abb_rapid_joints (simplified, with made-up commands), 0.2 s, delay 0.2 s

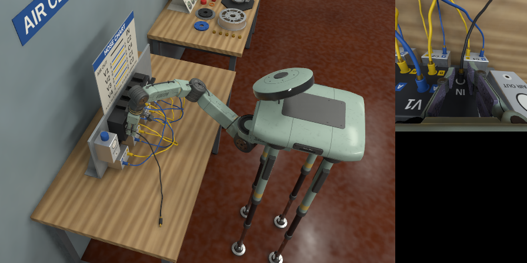R joints 24 111 -68 79 97 -108 54, 769 171 209, 21 1 -98, -8 100 0, 27. Torso joints 579. Base. Camera 216 1169 1528, 15 -63 -76, -96 -28 4
MoveAbsJ [24.0,111.2,-67.9,78.8,97.5,-108.0,54.4], v10, fine, tool0;
g_MoveTo 26.9;
Set_torso [579.2];
Set_base [0.0,0.0,0.0];

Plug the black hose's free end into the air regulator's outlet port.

MoveAbsJ [24.2,113.4,-66.7,78.5,99.7,-109.4,54.6], v100, fine, tool0;
Set_torso [578.3];
